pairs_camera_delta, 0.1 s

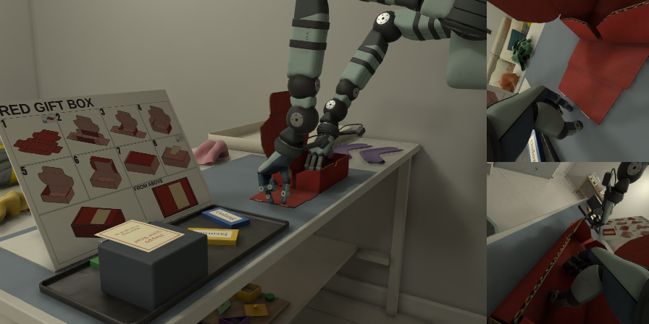R 224 38 1266, -1 97 23, -59 18 -79, 45, tips 13 7 104, 18 65 105, 4 66 104, -11 68 102. L 79 87 1032, 8 100 -2, 74 -7 -66, 12, tips 12 -22 104, 13 -56 105, 5 -37 62, -8 -33 56. Base. Camera 1123, 1 -97 -23

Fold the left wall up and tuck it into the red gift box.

R: position x=+5 y=+16 z=+6 rotation rx=+0.1 ry=+0.2 rz=-0.5 grip=-15 thumb thumb_x=-1 thumb_y=+6 thumb_z=+1 index index_x=+0 index_y=+0 index_z=+1 middle middle_x=+0 middle_y=+1 middle_z=+0 ring ring_x=+0 ring_y=+0 ring_z=+0 | L: position x=+4 y=+3 z=+10 rotation rx=-0.3 ry=+0.0 rz=-0.1 grip=+1 thumb thumb_x=+0 thumb_y=+0 thumb_z=+0 index index_x=+0 index_y=+0 index_z=+0 middle middle_x=+0 middle_y=+0 middle_z=+0 ring ring_x=+0 ring_y=+0 ring_z=+0 | base forward=+0 left=+0 turn_left=+0.0
